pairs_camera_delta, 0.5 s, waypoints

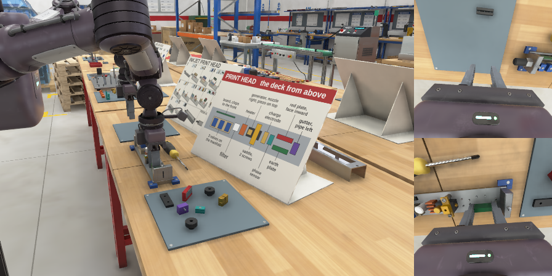R -150 82 945, 0 94 34, 37 31 -87, 39. L -291 -90 1263, 0 94 34, 37 31 -87, 36. Base. Camera 1329, 0 -94 -34

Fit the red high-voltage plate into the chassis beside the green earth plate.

R: position x=+0 y=+1 z=+1 rotation rx=+0.1 ry=+0.0 rz=+0.1 grip=+15 | L: position x=+0 y=+0 z=+0 | base forward=+0 left=+0 turn_left=+0.0
